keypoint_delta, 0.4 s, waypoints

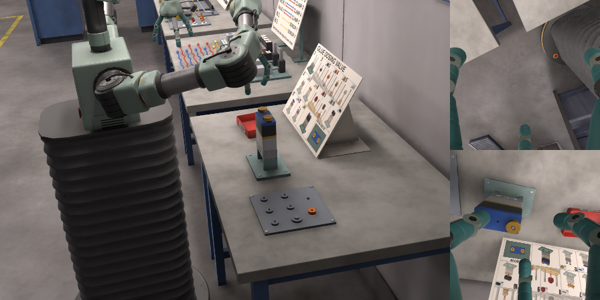R 34 588 1600, 0 100 0, 14 0 99, 83, tips 0 -55 147, 41 23 147, -41 23 147. L -233 540 2027, 0 100 0, 25 0 -97, 142, tips 0 82 147, 71 -41 147, -71 -41 147. Base. Camera 864, -3 45 89, 100 7 0

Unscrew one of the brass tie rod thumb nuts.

R550522438489500532508500469t500517500i489494500m511494500 L500500499501500500501499500 B500500500
